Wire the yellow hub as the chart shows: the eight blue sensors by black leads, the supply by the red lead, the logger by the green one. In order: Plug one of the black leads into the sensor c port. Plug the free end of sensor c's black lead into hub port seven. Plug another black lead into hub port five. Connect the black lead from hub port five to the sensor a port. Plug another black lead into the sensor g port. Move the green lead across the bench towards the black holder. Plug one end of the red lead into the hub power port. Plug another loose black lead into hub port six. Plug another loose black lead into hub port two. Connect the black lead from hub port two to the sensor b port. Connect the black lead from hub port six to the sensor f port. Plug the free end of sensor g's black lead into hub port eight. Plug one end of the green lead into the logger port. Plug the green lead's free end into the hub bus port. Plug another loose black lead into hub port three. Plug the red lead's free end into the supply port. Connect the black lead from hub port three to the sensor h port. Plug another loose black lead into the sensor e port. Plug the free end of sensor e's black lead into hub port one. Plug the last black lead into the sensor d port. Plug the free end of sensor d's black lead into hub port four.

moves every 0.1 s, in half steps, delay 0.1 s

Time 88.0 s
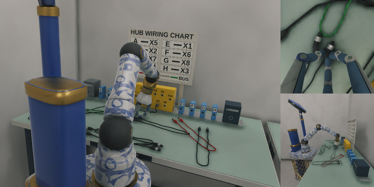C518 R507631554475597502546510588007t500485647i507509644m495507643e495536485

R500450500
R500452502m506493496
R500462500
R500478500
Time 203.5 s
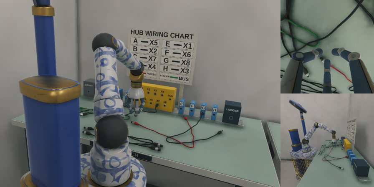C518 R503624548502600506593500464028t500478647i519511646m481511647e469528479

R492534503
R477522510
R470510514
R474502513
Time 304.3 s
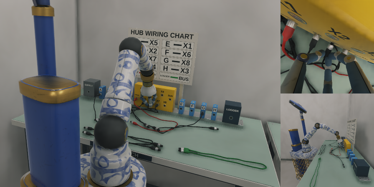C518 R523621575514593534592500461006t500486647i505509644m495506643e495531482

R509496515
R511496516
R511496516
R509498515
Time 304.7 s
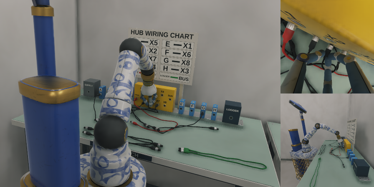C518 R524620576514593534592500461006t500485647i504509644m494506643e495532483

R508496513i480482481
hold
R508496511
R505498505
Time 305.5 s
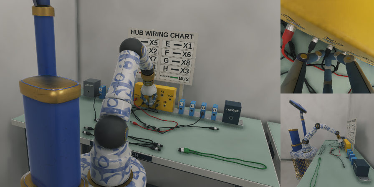C518 R524620576514593535592500461006t500485647i505509644m495506643e495531483

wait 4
R500498500t500524486i480485483m519486484
Rt500512493i492492493m507493494
Rt500498499i507500501m492502502
R500496498t500493500i513504503m486505504
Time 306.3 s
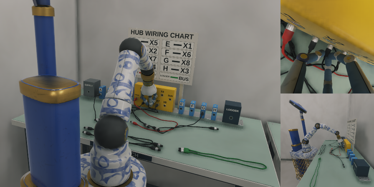C518 R524620576514593535592500461007t500485647i505509644m495506643e495531483

R499492496t500493500i512503503m484505504
R497486492t500494500i509502502m487505503
R496472487t500498500m496502501
R493458483
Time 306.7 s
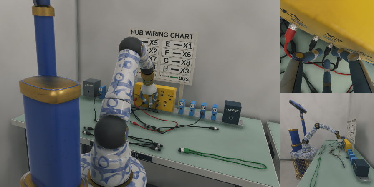C518 R524617575514592535592500461030t500477647i518511647m479512647e494529480

R489442472t500501500m502499499
R483430460
R478428445
R477436439
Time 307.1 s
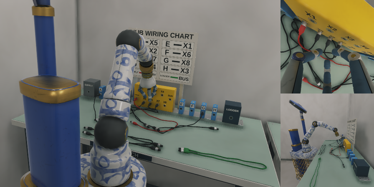C518 R521606568514592536592501461028t500478647i519511647m481511646e492523474

R480456445498500498500
R484472456
R489488475
hold
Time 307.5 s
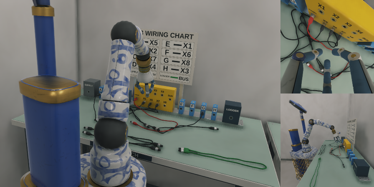C518 R517597557515592535592500461028t500478647i519511647m481511646e488515461

hold
hold
hold
B499503500
B498508500
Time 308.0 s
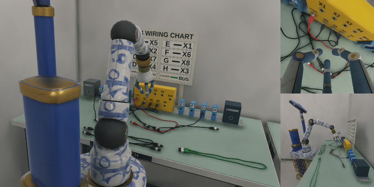C518 R517597557515593535592500461028t500478647i519511647m481511646e488515461

B497515500
B496521500
B494526500
B492531500
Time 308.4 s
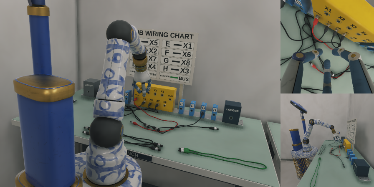C518 R511597560515593535592500461028t500478647i519511647m481511646e483515463

B491536500
B491540500
B491543500
B490545501
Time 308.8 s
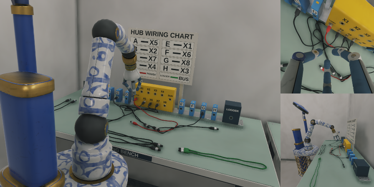C518 R497597565515593535592500461028t500478647i519511647m481511646e469515468

B489546501
B489548500
B489548500
B489546500
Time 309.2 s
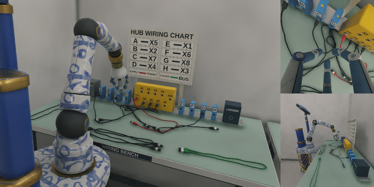C518 R479597572515593535592500461028t500478647i519511647m481511646e451515475

B490545500
B491542500
B491538500
B492534500
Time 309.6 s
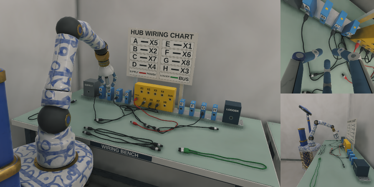C518 R459597580515593535592500461028t500478647i519511647m481511646e429515483

R502498498 B493529501
B495523501
B496517500
B497512500
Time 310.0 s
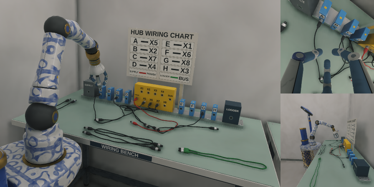C518 R449597583515593535592500461028t500478647i519511647m481511646e421515486

hold
hold
hold
hold
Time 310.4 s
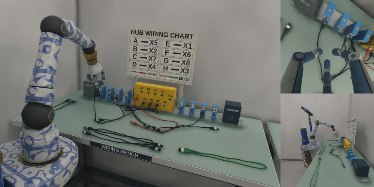C518 R446597584515593535592500461028t500478647i519511647m481511646e418515488

hold
hold
R513500494498510502500
R528502487497524505500
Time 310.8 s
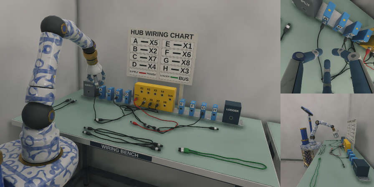C518 R446597584515593535592500461028t500478647i519511647m481511646e418515488

R545506478494540509500
R561508469492554512500
R580508459492570510500
R597508452491582508500
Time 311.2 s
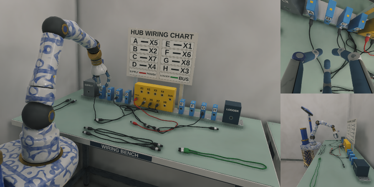C518 R455598580517595527579503438028t500478647i519511647m481511646e419516489

R601510451491588506500
R601512451492590503500
R586512456494576499500
R569510465495556497500
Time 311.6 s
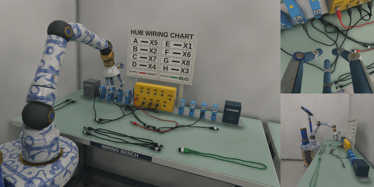C518 R475600569523597509528502404028t500478647i519511647m481511646e422520495

R548510475497530496500
R532508484
R515506491
R504502497500500500500
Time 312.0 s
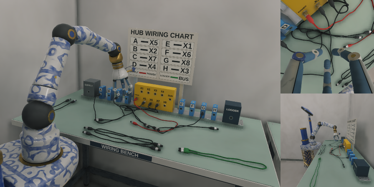C518 R486602563526597501502500400028t500478647i519511647m481511646e425523499

hold
hold
R500500500
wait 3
R498498502
hold
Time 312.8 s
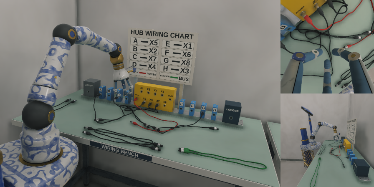C518 R487603563526597501502500400028t500478647i519511647m481511646e425523499

R500500500
hold
R502500498498494500500
R504498497494484501500
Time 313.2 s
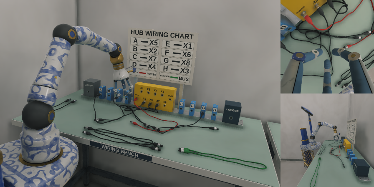C518 R487603563526597501502500400028t500478647i519511647m481511646e425523499

R507498495490470500500
R510498490486454501500
R514498487482438501500
R516498485478424504500
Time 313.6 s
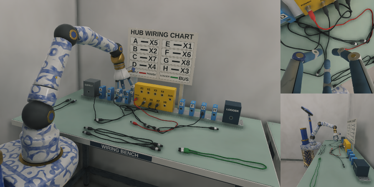C518 R488602561525597499528492404028t500478647i519511647m481511646e426523498

R520500484474414505500
R521498482474412505500
R521498482474412505500
R519498482475410507500
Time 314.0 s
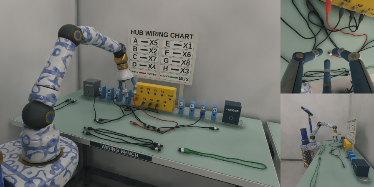C518 R493602557524597496583478448028t500478647i519511647m481511646e432523496

R520500484475412509500
R520500484475410509500
R521500484477410508500
R519498482477410508500
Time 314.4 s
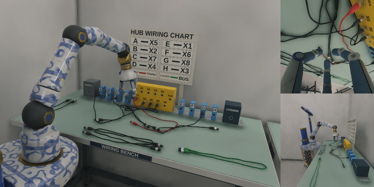C518 R496602554522597493597478505028t500478647i519511647m481511646e436523495

R519498482477412508500
R519500482477410510500
R519500482477410510500
R519500482478410512500
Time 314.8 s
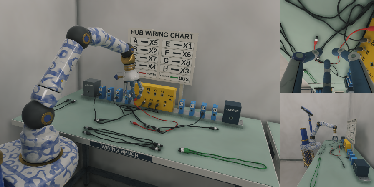C518 R500602550521597491575490566028t500478647i519511647m481511646e441524493

R520500484478410512500
R521502484478412512500
R519506482478410512500
R519508482480410514500
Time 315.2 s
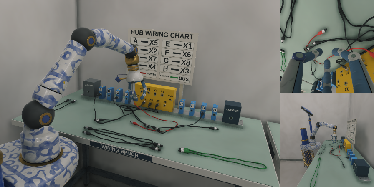C518 R505603547519597488519509598028t500478647i519511647m481511646e446525491

R518510485480410514500
R518510485480410514500
R516514487480412516500
R516516487480412516500
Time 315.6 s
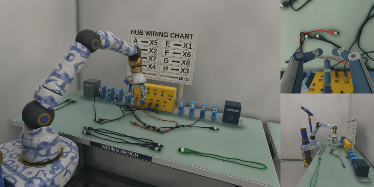C518 R508605544518597485455522586028t500478647i519511647m481511646e450526489

R512520490481410518500
R510520490481408518500
R511522492483410517500
R509524492483410519500
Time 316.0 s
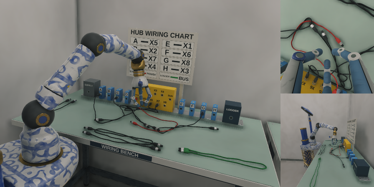C518 R511609541516597482410521537028t500478647i519511647m481511646e456529488

R505524495483412519500e529518493
R506524497483410519500
R504524497485420519500
R504522497489434516500
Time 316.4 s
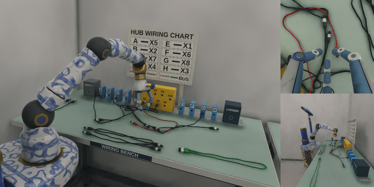C518 R512614540514597479404508473028t500478647i519511647m481511646e462533487

R502522498494456509500
R500524498497480505500
R500522500
hold
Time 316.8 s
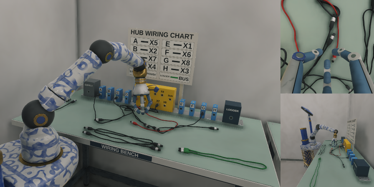C518 R512620540513597477414499448028t500478647i519511647m481511646e465536487

hold
hold
hold
R499506486
R501512473502498498500
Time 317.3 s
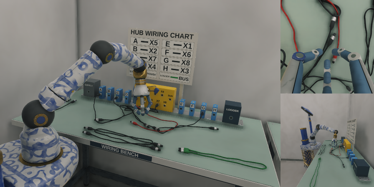C518 R512620540513597477414500449028t500478647i519511647m481511646e465536487

R501524461
R501536459500498500500
R501536469
R499528486
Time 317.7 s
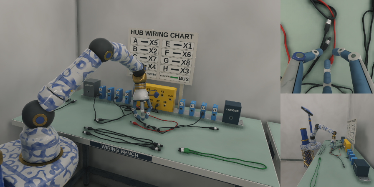C518 R513625533514597478415501448028t500478647i519511647m481511646e465533483

R501520496
R502514502
R505512503
R507510505
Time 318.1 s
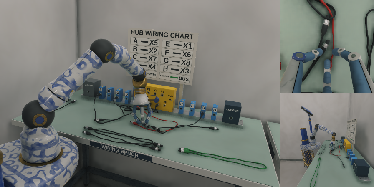C518 R513630531514597478415500448028t500478647i519511647m481511646e466534483

R507510505
R507510505
R505508503
Rm499500501
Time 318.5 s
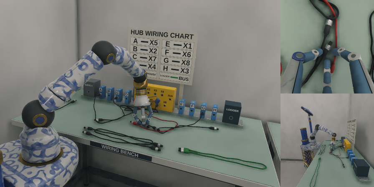C518 R514632532514597478415500448028t500478647i519511647m482511646e467536484

R502502500
hold
Rm497500502
hold
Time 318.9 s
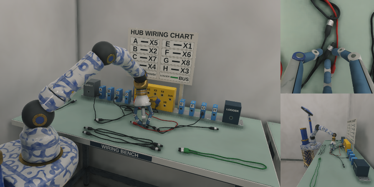C518 R515632532514597478415500447027t500478647i519511647m483511646e467537484

Rt500503500i498498500m500499501
R500506498504500497500t500505500i496497500m503497501
R500508498507500493500t500505500i496497500
R502508498508500490500t500505500i495497500m502498501
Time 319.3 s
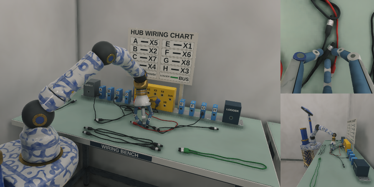C518 R515632532514597479415501447023t500481647i518510647m485510646e467536484

R502508498509500492500t500500499i499500500m502498501
R502510498507500495500t500499499m502498501
R502510498503500495500t500502500i498498499m498500501
Rt500509497i490493495m504497497
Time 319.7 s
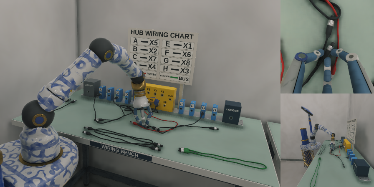C518 R515633532520597485415509448016t500482646i515510647m490506645e465533481

Rt500515494i483489490m510493493
R502508498500500500500t500518491i480487487m515490490
R500506498
Ri487489491m513491491
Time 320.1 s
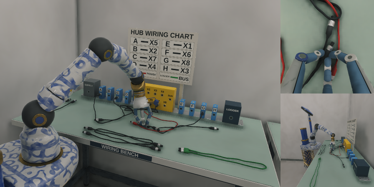C518 R515633532521597486415511448008t500484646i507508644m493506643e465532481

hold
R500500498
R500492498
R500480498
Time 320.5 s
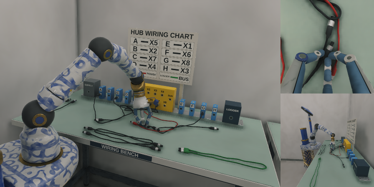C518 R515633532521597486415511448008t500484646i506508643m493506643e465532481

R500466500t500512495i494492495m507494496
R500454500
R500450500
R500452500i493491495m508493495
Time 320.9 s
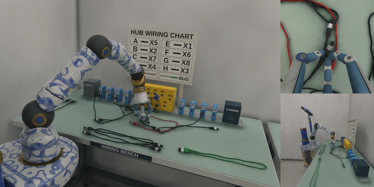C518 R515625532521597486415511448008t500484647i507508644m493506644e463530480

R502462500
R502478500
hold
hold
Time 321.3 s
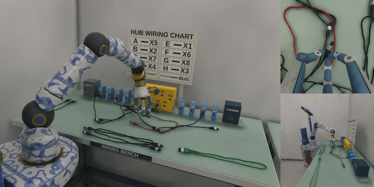C518 R515619532521597486415510448008t500484647i507508644m493506644e461528478

hold
R500496500502508498500
R500492502506520497500
R499486504511532496500
